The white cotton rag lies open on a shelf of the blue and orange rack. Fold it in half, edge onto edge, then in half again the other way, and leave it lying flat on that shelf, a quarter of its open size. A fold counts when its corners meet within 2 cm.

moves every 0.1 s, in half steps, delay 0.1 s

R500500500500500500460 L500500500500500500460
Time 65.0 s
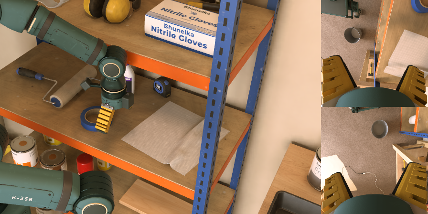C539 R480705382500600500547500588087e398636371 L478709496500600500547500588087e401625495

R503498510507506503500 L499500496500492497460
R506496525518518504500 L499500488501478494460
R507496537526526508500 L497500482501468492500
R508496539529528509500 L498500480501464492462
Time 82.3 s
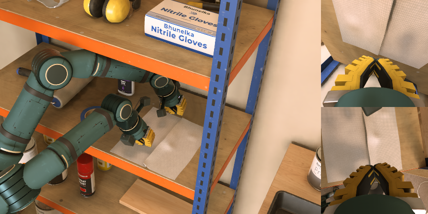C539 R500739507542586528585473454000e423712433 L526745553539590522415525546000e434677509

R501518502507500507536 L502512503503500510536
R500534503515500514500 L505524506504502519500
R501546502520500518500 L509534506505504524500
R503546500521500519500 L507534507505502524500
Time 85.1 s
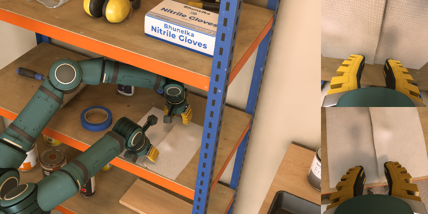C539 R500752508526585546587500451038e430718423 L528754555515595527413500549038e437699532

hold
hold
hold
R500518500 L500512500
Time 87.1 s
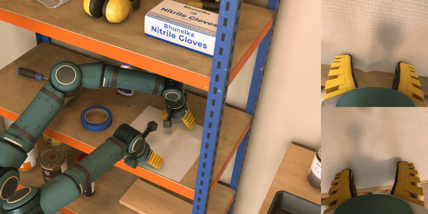C539 R500759508526585546587500451071e432721422 L528760556515595527413500549071e437705536

R502506503 L501506502
hold
hold
L501506502
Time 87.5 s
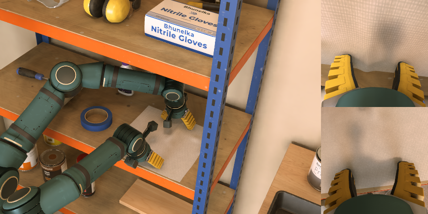C539 R500759508526585546587500451071e431721423 L528760556515595527413500549071e437705536

hold
R501506502500500500490 L501506502500500500490
hold
R501506502500500500490 L501508502500500500490
L501506502
R501504502
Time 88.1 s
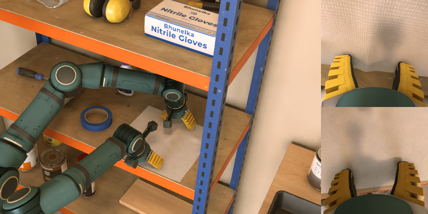C539 R500759508526585546587500451071e432721422 L528760556515595527413500549071e437705536

R501506502498500501490 L501506502500500500490
R500504500498500501490 L501504502500500500490
R500504500500500500490 L500504500500500500490e498506504
R500502497 L500502500
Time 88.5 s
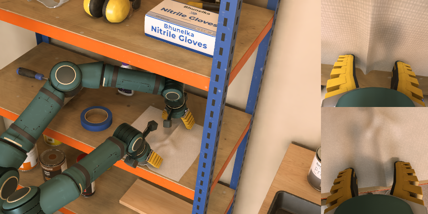C539 R500758508526585546587500451063e431721422 L528759556515595527413500549064e437705536

R500504497500500500490 L500502500
R500504497498500501490 L502500499
R499504498498500501490 L500500497
R500504500500500500490
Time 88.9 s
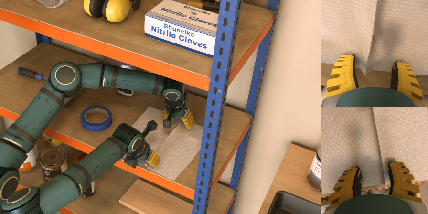C539 R500758507526585546587500450045e432720421 L528759555515595527413500549060e437705536

R500504500500500500490 L500502500500500500490
R502504499500500500490 L500502500500500500490
R502504499500500500490 L500504500500500500490
R502504499500500500490 L501504502500500500490
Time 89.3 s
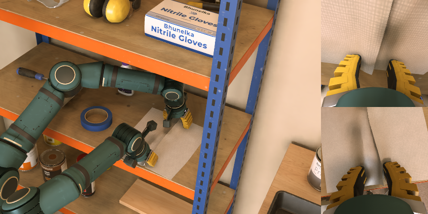C539 R500758507526585546587500450031e432720421 L528758555515595527413500549045e436704536

R501504502498500501490 L501504502500500500490
R501504502498500501490 L501504502500500500490
R501504502500498500490 L501504502500500500490
R502504499500500500490 L501504502500500500490
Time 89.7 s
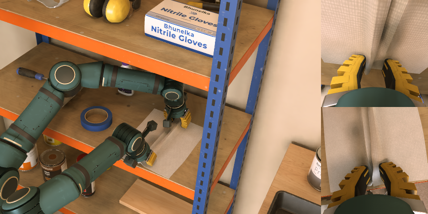C539 R500758507526585546587500450016e432720421 L528758555515595527413500549030e436704536

R503504500500500500493 L501504502500500500490
R501504502500500500494 L501504502500500500490
L500504500500500500490
L500504500500500500490
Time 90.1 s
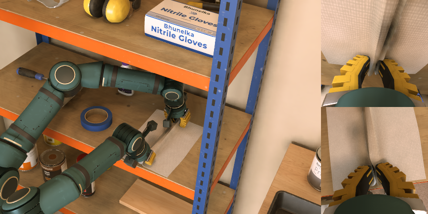C539 R500758507526585546587500451006e432720421 L528759555515595527413500549015e436704536

L501504502500500500493
L501504502500500500494
R502504499500500500490
hold
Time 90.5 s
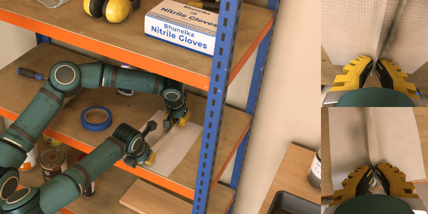C539 R500758507526585546587500451003e432720421 L528759555515595527413500549007e436704536

hold
hold
L501504502500500500490
hold
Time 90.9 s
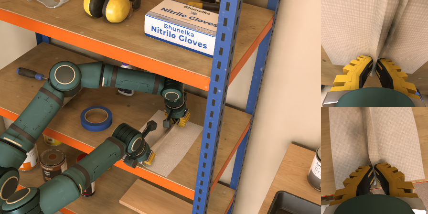C539 R500758507526585547587500451002e432720421 L528759555515595527413500549003e436704536

hold
L501502502
R501502502 L501500502
R501498502 L501496502
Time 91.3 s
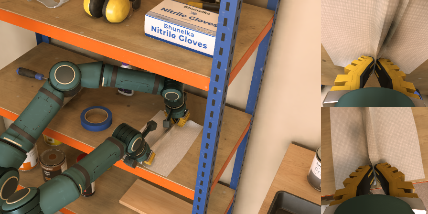C539 R500758507526585547587500451002e432720421 L528759555515595527413500549001e436704536

R502494499 L501492502
R502490499 L500490500
R502486499 L502486499
R500484500 L500484500
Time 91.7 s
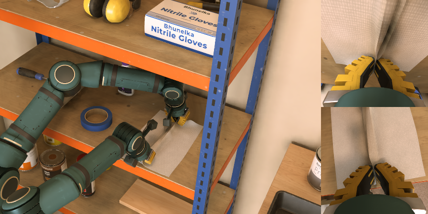C539 R500756507526585546587500451002e431720421 L528757555515595527413500549001e436703535

R500482500 L500482500
R500482500 L500482500
R500488500
hold
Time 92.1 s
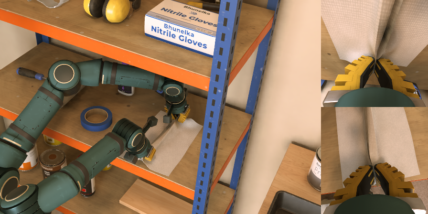C539 R500753507526585546587500451001e431719422 L528753555515595527413500549001e436702534

R498500501 L500500500
hold
hold
hold
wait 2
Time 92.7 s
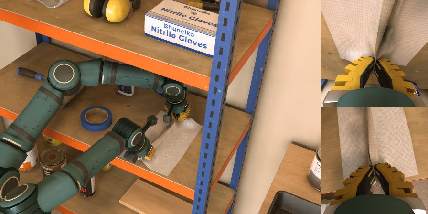C539 R500753507526585546587500451002e431719422 L528753555515595527413500549001e436702534

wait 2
R500512500 L500512500
R500522500 L500522500
R502526499 L500526500
R502520499500500500514 L500520500498500501514
R500512500500500500512 L500514500498500501512
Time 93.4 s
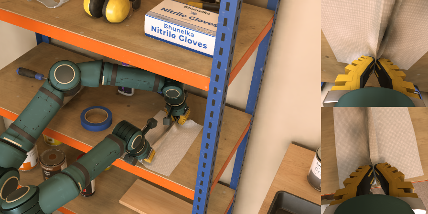C539 R500757507526585546587500451001e432720421 L528757555515595527413500549001e436703535

R500506500500500500526 L500508500500500500526e500510507
R501504502 L501506502e499508506
R503502500500500500524 L501502504500500500540
R501502502
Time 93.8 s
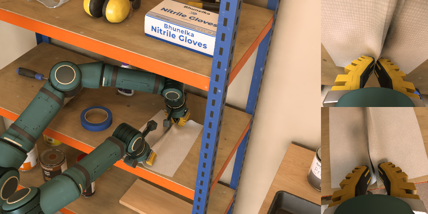C539 R500758508526585546587500451015e432721421 L528758555515595527413500549002e437705536

R502502503500500500538 L501502502500500500540
L501504502500500500522
R501504502500500500511 L501504502500500500515
R501504502 L501504502
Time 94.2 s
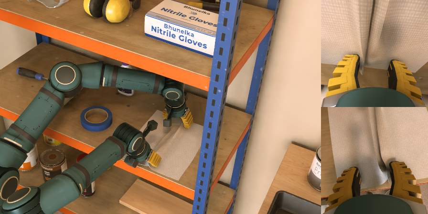C539 R500758508526585546587500451060e431721422 L528759556515595527413500549060e437705536

R501504502500500500509 L500504500500500500509
R500504503 L501504502
R501504502 L501506502
R502504503 L503506500
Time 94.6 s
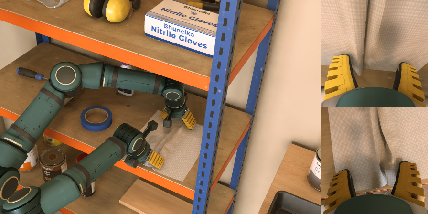C539 R500759508526585546587500451075e431722423 L528760556515595527413500549074e437706536

R502504503 L501506502
R500504503500500500497
R501504502500500500508
hold
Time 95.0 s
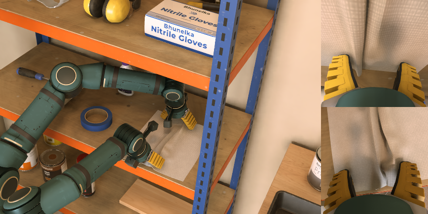C539 R501759509526585546587500451075e431722423 L528760556515595527413500549075e437706536

hold
hold
hold
hold
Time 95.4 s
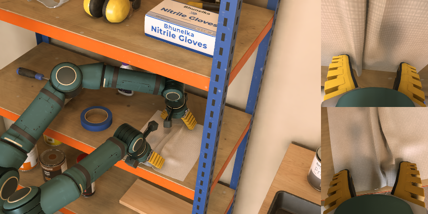C539 R501759509526585546587500451075e431722423 L528760556515595527413500549075e437706536

hold
R501484502498500501514 L500486500500500500505
R498464501498500501506 L500466500
R494446505 L495446504
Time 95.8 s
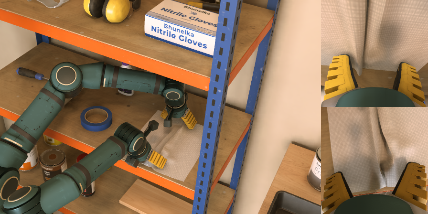C539 R501756509526585546587500451087e430721425 L528757556515595527413500549074e437704535

R488444504502500499460 L486442505500500500460
R471458511500500500460 L473458510500500500460e473476500
R459478515500500500460 L457480516500500500460e459476508
R456500517500500500466 L449502522500500500460e452478512
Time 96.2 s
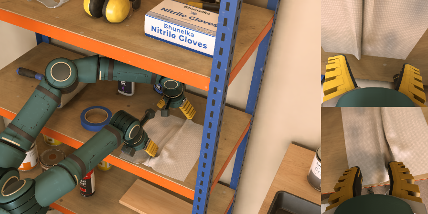C539 R495748511526585546587500451034e429716424 L523749558515595527413500549081e432699535

R465516516 L453516524500500500460e457484512
R477534512 L469534518500500500460e472498513
R484544509 L481544511500500500468e485508513
R492542503 L492542503
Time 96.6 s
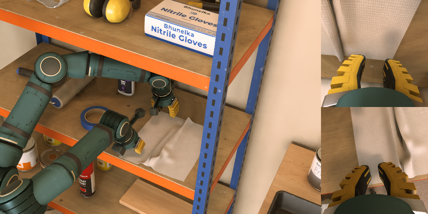C539 R490753514526585546587500451017e429714421 L516754562516595527413500549018e425698538

R496534501 L497534500
R500522500 L500522500
R498512501 L498512501
R491506504 L492506506
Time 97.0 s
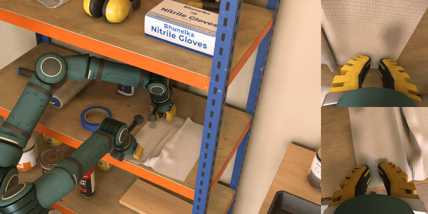C539 R489758514526585546587500451017e430715420 L515759562516595527413500549017e425699539

R481504511 L484506512
R466504522 L470506520
R455504530 L457506526
R449504532e483476515 L451506531e460490507
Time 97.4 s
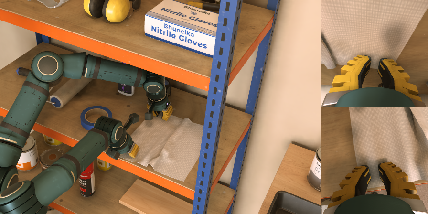C539 R483758517526585546587500451017e429713421 L510759565516595527413500549017e421697539

R449504532 L452506530e461492508
R459504525 L463506524
R471504518 L474506519
L485506511
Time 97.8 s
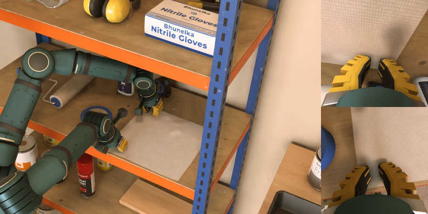C539 R475758522526585546587500451017e426709424 L503759570516595527413500549017e414695540

R494504505
hold
hold
R500494503500500500507 L500496503498500501507
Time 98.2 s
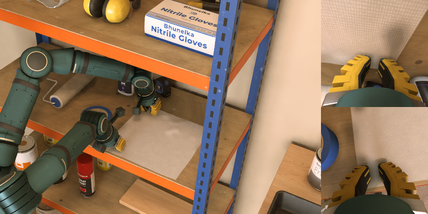C539 R474758522526585546587500451017e426709424 L502759570516595527413500549017e414694540

R503482500500500500523 L503484500498500501523
R517470490500498500500 L520474490500498500500
R537468473498496501500 L540470476500496500500
R565480460 L565478463e554516493
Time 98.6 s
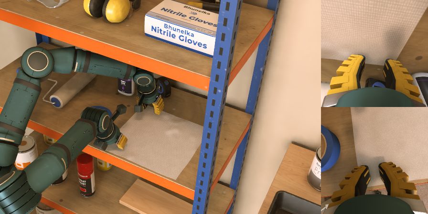C539 R476754521526585546587500451028e426709423 L504755569515595527413500549042e415694539

R582494456 L581490458e568530495
R583506457 L577506459e570534494
R574514459 L564516466e560532494
R549526472 L541524478
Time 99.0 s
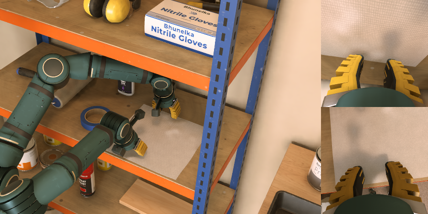C539 R494753511525585546588500452042e430716422 L521755560514595526412500548042e430700537

R523528488 L520528490
R506524498 L505526496
R500518500 L502518499
R500512500 L500512500
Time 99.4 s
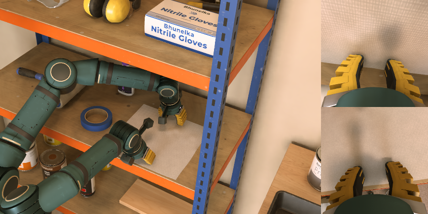C539 R497758509525585546588500452042e431719422 L523758558515595527412500548042e433703537

L500512500500500500497
hold
hold
hold
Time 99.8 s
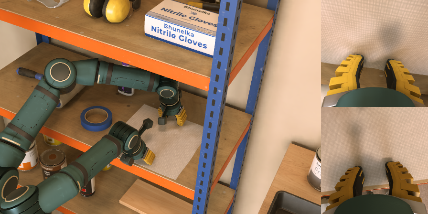C539 R497758509525585546588500452042e431719421 L523759558515595527412500548042e433703537

hold
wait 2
R501508502500500500490 L501510502498500501490
R502508503500500500490 L502510503498500501490
R502508503500500500490 L502510506498500501490
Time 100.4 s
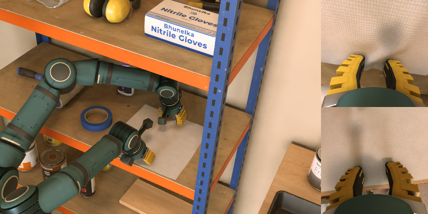C539 R497758509525585547588500452042e431719421 L523758558515595527412500548035e433703537

L500508507500500500490
R502506503498500501490 L501508504500500500490
R504506505498500501490 L501508504500500500490
R504506505500500500490 L501506504500500500490
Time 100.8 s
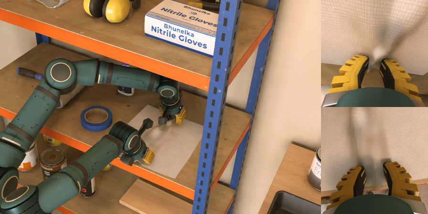C539 R497758510525585546588500452034e431720422 L524759559515595527412500548021e433703537

R501506504500500500490 L501506504500500500490
R501506502500500500490 L501506504500500500493
R500506503498500501490 L501506504498500501493
R501506502498500501490
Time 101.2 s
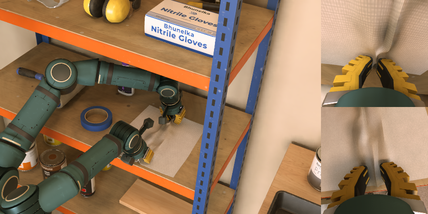C539 R497758510525585547588500452020e431720423 L524759559515595527412500548008e433703537

R501506502500500500490
R501506502500500500493
R501506502500500500494
R500506503
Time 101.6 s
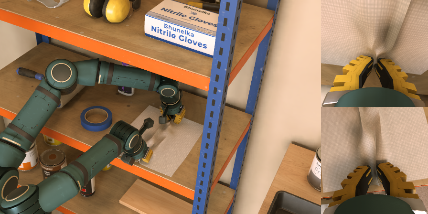C539 R497758510525585547588500452007e431720423 L524759559515595526412500548007e433703537

hold
hold
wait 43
R501504502 L501502502
R501500502 L501500502
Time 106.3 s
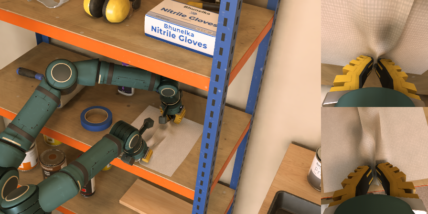C539 R497758510525585547588500452007e431720423 L524759559515595526412500548007e433703537

R500496503 L501496502
R498492501 L498490501
R498486501 L498484501
R500482500500500500494 L500482500
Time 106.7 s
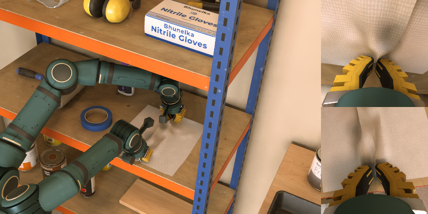C539 R497757510525585546588500452006e431720423 L524758560514595526412500548006e433703537

R500480500 L500482500
R500506500 L500504500
hold
hold
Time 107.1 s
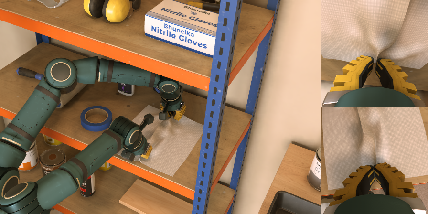C539 R497756510525585546588500452000e430719423 L524756560514595526412500548006e433702536

hold
hold
hold
R500500500500500500540 L500502500500500500534
